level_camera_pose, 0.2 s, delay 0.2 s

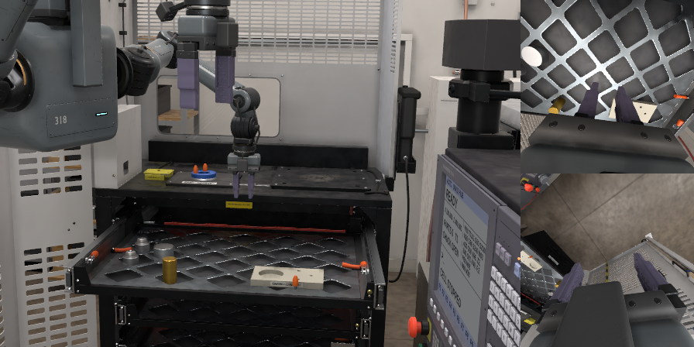R -80 98 1048, 0 100 0, -45 0 -89, 94. L -43 479 2014, 0 100 0, 99 0 -10, 32. Base. Camera 1726, 0 20 98, 100 -2 0
R480525512500600500455500411094 L489620754500600500599500490032 B500500500

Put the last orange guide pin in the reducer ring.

R480524512 L501627732500600500599500490032
